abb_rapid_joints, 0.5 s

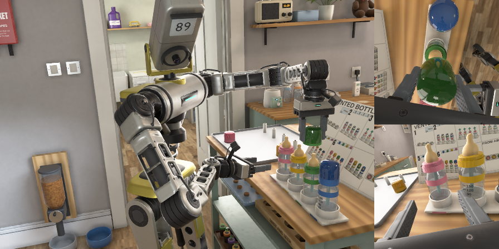R joints 43 22 -101 119 -42 -47 -96, 309 137 99, 56 81 -14, 82 -57 0, 70. L joints 94 25 -80 84 -88 102 5, 487 100 233, -1 1 -100, -81 -59 0, 55. Torso joints 487. Base. Camera 647 -977 598, -47 83 -28, 88 48 -6
T_ROB_R: MoveAbsJ [42.9,22.0,-101.1,119.0,-42.1,-47.2,-96.1], vmax, fine, tool0;
T_ROB_R: g_MoveTo 70.3;
T_ROB_L: MoveAbsJ [93.8,25.2,-80.1,83.8,-87.5,102.2,5.4], vmax, fine, tool0;
T_ROB_L: g_MoveTo 54.9;
Set_torso [486.8];
Set_base [0.0,0.0,0.0];

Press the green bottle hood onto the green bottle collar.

T_ROB_R: MoveAbsJ [43.0,22.0,-101.1,119.0,-42.1,-47.2,-96.1], vmax, fine, tool0;
T_ROB_L: MoveAbsJ [91.7,24.5,-81.3,83.2,-89.5,99.6,5.1], vmax, fine, tool0;
T_ROB_L: g_MoveTo 45.2;
Set_base [-0.1,0.0,0.0];
